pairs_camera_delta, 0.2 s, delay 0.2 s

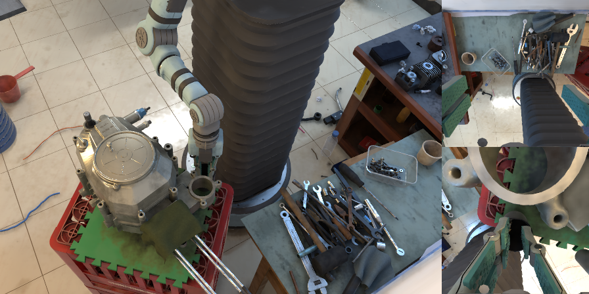R -44 63 1045, -5 63 78, -100 -2 -5, 17. L 580 -111 849, -5 56 83, -86 40 -32, 120. Camera 1740, 5 -56 -83

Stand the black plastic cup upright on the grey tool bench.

R: position x=+7 y=-40 z=-51 rotation rx=+3.3 ry=+1.5 rz=-0.8 | L: position x=+0 y=+0 z=+0
